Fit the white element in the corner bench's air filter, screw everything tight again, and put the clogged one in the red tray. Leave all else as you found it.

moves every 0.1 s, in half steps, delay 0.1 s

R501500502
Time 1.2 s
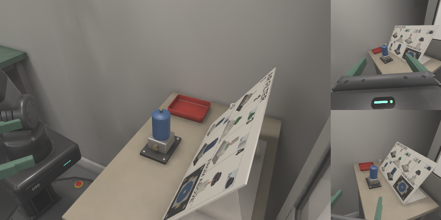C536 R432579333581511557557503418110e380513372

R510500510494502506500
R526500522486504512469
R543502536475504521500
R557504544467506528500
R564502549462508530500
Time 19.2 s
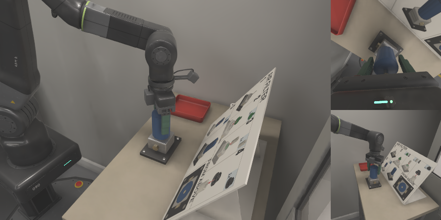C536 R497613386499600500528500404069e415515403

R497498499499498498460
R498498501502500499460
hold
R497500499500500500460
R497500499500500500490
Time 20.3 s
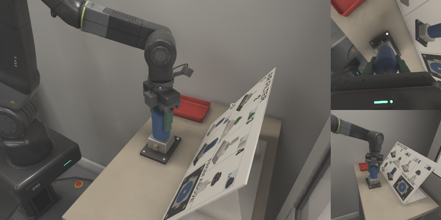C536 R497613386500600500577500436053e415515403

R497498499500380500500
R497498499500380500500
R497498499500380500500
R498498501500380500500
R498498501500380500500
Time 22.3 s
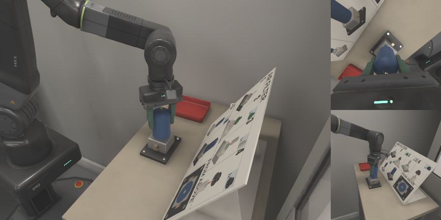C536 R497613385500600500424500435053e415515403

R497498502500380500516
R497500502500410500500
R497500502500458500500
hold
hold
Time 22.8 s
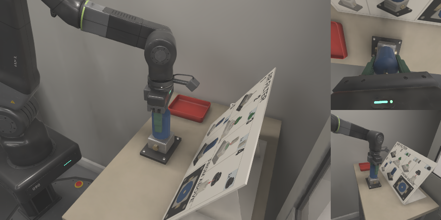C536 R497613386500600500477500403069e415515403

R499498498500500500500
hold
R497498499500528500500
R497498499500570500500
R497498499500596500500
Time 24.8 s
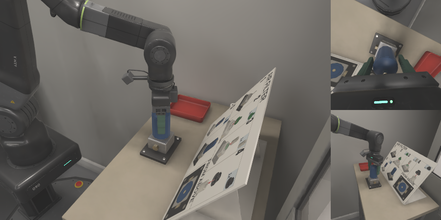C536 R497613386500600500519500598069e414515403

hold
hold
R497500499500498500460
R497500499500498500460
R498498501500500500460
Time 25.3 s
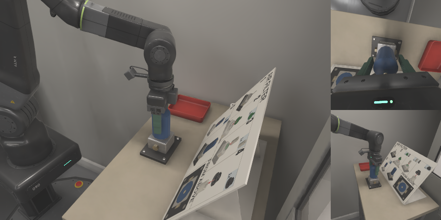C536 R497613386500600500523500597069e414515403

R500498500
hold
R497500499500500500460
R498500501500498500490
R498500501500472500490
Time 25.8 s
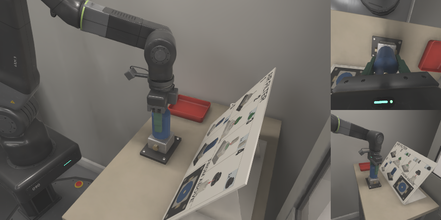C536 R497613386500600500520500598053e415515403

R498498501500430500490
R498498501500402500500
R498498501500394500500
R498498501500392500500
R498498501500392500500
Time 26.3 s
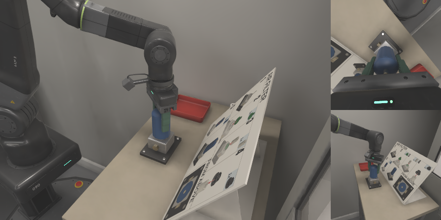C536 R497613385500600500444500583053e414515403

R498498501500392500500
R498496501500394500500
R498496501500394500500
R498496501500392500500
R498496501500392500500
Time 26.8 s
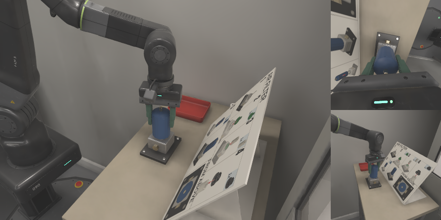C536 R497613386500600500401500488053e414515403

R497494499500394500500
R497492499500396500500
R497492499500396500500
R498494501500396500500
R498494501500396500500
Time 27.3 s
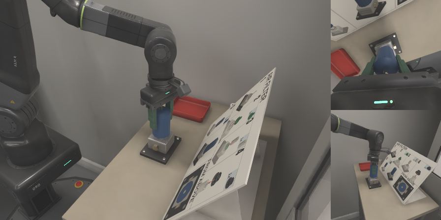C536 R497612386500600500453500412053e414515403

R497494499500422500500
R497494499500464500500
R497496499
hold
hold
R497482499
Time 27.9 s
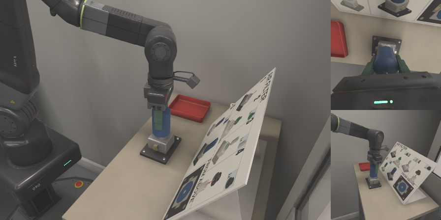C536 R497611386500600500477500403053e414515403

R497458499
R497432499502506499500
R497414499500514500500
R492416491500540500500
R487434480500574500500
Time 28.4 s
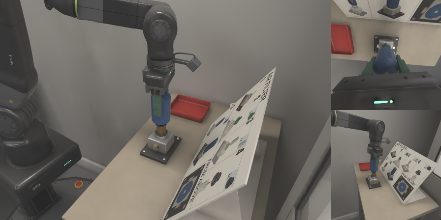C536 R496594385500600500463500407053e408513403

R480462465500596500500
R476486454500602500500
R473508448500602500500
R474524453500602500500
R477534458500602500500
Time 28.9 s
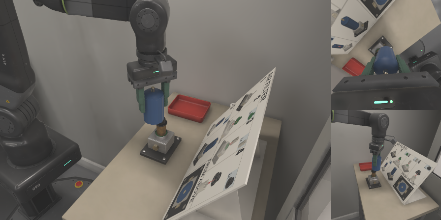C536 R491592374500600500404500473053e405512400

R478540462500602500500
R480544465500602500500
R482546469498602501500
R484548472498602501500
R485550474500602500500
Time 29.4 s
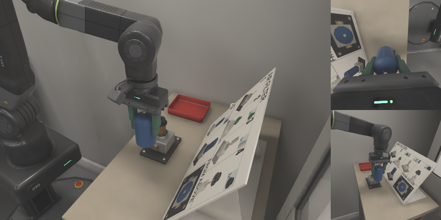C536 R486606364500600500428500569053e406512397

R486552476500602500500
R487554480500602500500
R488554484500600500500
R490550487500596500500
R493546492500576500500
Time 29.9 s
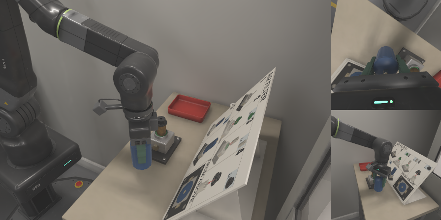C536 R483621359500600500510500600053e412514394

R495544496499548498500
R497534499499524498500
R498522501500508500500
R498512501
hold
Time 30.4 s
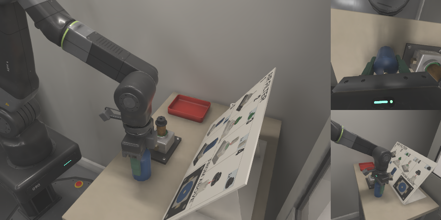C536 R483628359500600500526500597053e416516393

hold
R497500499500500500524
hold
hold
hold
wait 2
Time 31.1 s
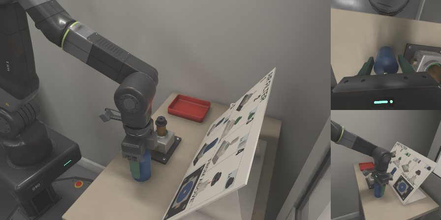C536 R483628359500600500526500597077e416516393

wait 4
R499498503
hold
hold
R498496501
R498474501
R498446501500502500500
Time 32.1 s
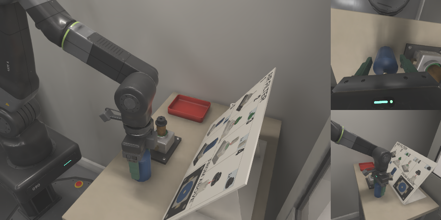C536 R483627359500600500526500597077e415515393

R498416501500512500500
R498398501500528500469
R501386506500558500500
R505382513500586500500
R509382520500602500500
